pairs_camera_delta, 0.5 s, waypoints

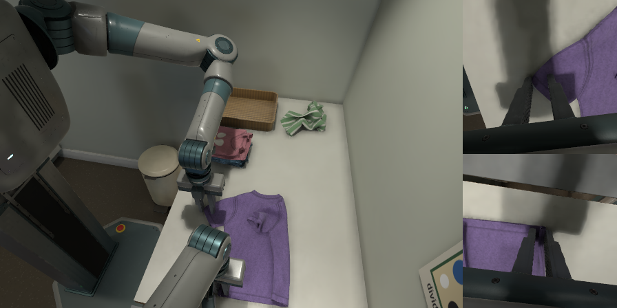R -26 356 702, 7 68 73, -98 -10 18, 16. L -79 177 863, 6 68 73, 98 11 -17, 27. Base. Camera 772, -1 -67 -74

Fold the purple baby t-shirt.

R: position x=+8 y=+3 z=+0 rotation rx=+0.5 ry=-0.3 rz=+0.2 grip=-16 | L: position x=+9 y=+2 z=+1 rotation rx=+0.0 ry=+0.2 rz=-0.1 grip=-21 | base forward=+0 left=+0 turn_left=+0.0
